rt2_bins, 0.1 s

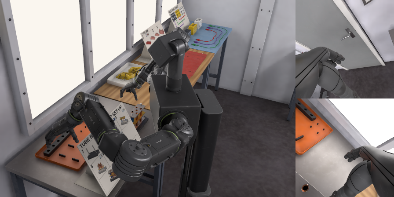R 195 -535 1042, 0 0 -100, 89 -45 0, 81, tips 12 -10 103, 20 89 104, 6 89 106, -9 34 55, -18 33 49. L 494 165 1297, 0 0 -100, -100 0 0, 81, tips 13 10 103, 18 -89 104, 3 -90 105, -11 -90 102, -24 -88 86. Base. Camera 322 1102 2071, -13 -84 -53, -99 12 4

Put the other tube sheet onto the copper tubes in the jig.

0 119 126 129 128 129 138 1 128 128 128 128 128 128 128 128 128 128 128 128 128 128 128 128 128 128 128 128 128 0 128 128 128 128 128 128 128 128 128 128 128 128 128 128 128 128 128 128
